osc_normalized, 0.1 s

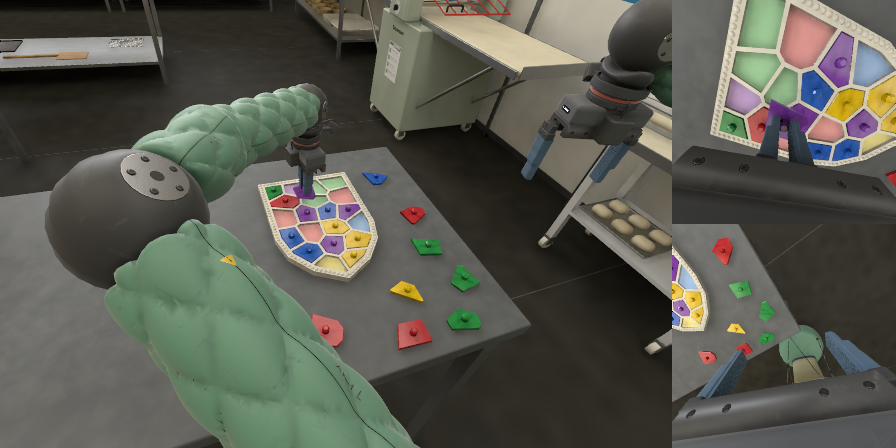R 638 69 307, 0 0 -100, 0 -100 0, 110. L 863 498 78, -1 -1 -100, -89 -46 1, 13. Base. Camera 177 482 615, 72 -7 -69, -3 -100 8

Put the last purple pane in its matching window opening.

[0.003, 0.000, -0.002, 0.000, 0.000, 0.000, -1.00, 0.102, 0.043, -0.022, -0.005, -0.002, -0.059, 0.85, 0.000, 0.000, 0.000]
